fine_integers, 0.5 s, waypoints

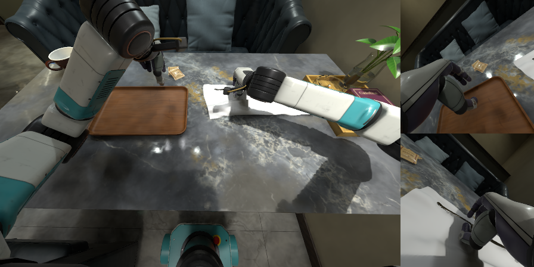R 607 -131 7, 33 4 -94, 95 2 33, 1, tips 18 33 105, 18 63 105, 6 35 82, -8 29 74, -18 32 65. L 540 130 116, 14 2 -99, -98 -17 -14, 40, tips 15 -20 122, 24 -75 123, 6 -75 123, -9 -31 78, -18 -33 71. Camera 165 1 374, 53 1 -85, 2 -100 0
60724,-13148,705,20295,20834,3827,117,1777,3264,10465,1833,6271,10488,633,3490,8236,-835,2936,7376,-1791,3159,6535,54001,13009,11588,-23194,19530,-1336,4017,1536,-1990,12169,2387,-7519,12315,596,-7496,12312,-882,-3123,7848,-1828,-3253,7061

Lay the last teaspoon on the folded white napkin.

60742,-13167,3120,20293,20832,3825,1076,1729,2563,10498,1761,6978,10496,614,3615,8675,-834,3154,7819,-1790,3268,7047,54008,13006,11576,-23197,19528,-1332,4106,1532,-1943,12207,2385,-7539,12316,643,-7522,12311,-894,-3098,7844,-1752,-3293,7118
